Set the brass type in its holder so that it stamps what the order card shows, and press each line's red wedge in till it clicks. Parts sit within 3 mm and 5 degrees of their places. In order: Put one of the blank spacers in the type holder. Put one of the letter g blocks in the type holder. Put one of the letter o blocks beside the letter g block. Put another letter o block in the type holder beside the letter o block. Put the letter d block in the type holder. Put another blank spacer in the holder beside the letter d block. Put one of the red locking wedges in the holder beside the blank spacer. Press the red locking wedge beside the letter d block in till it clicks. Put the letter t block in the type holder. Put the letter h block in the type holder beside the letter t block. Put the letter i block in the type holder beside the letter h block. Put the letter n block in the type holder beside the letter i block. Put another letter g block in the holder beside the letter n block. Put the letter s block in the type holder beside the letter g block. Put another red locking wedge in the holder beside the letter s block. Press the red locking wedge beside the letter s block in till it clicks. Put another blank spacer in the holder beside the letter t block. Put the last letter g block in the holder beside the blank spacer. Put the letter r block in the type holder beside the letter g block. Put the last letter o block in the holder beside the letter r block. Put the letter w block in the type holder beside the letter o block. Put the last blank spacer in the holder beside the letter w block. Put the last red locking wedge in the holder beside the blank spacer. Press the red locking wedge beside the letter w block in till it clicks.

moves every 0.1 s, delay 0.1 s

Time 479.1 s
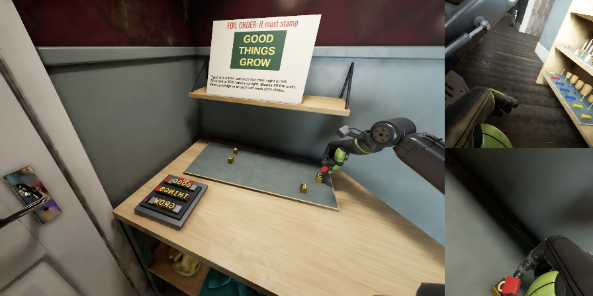C530 R591594375476597499500501600010t515529624i515562625m506545562r490543556l478542551e619567280 L420725169481557420404506527096t515512623i521394624m504394625r487393622l472396602e431635229 E474531

R506507522500497518500t501515496
R505509522500497518500i502485495
R505512523499497518500t501514496
R506514522499498516500t502513496i502486495
R505514515500499510500i502487496
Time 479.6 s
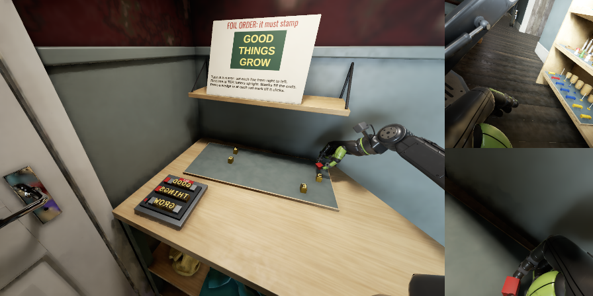C531 R593599387446584495494501600010t515529624i515562625m506545562r490543556l478542551e616562290 L420725168481557420404506527096t515512623i521394624m504394625r487393622l472396602e431635229 E474531

R503511508501500505500t501512497
R501505502501500502500t501514496i502486495
Rt501515496i502485495
hold
R499499500t502516496i503485495
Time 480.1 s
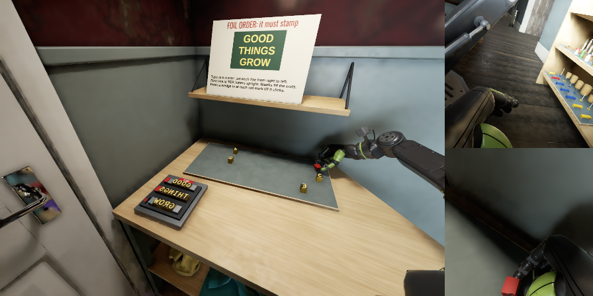C531 R594602389442581496493500600010t515528624i515561625m506545562r490543556l478542551e614561293 L420725168481557420404506527096t515512623i521394624m504394625r487393622l472396602e431635229 E474531

hold
R499500500
R498504500t502515496
R498507500
R498506500t501514496i501486495
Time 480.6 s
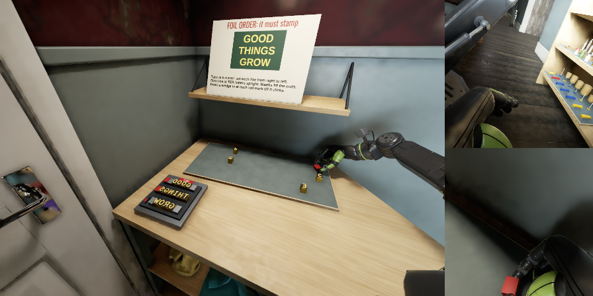C531 R594604389442581496493500600010t515528624i517562625m506545562r490543556l478542551e614561293 L420725168481557420404506527096t515512623i521394624m504394625r487393622l472396602e431635229 E474531

R499504500
R499502500i501487496
R499501500t502513496
R499501500
hold
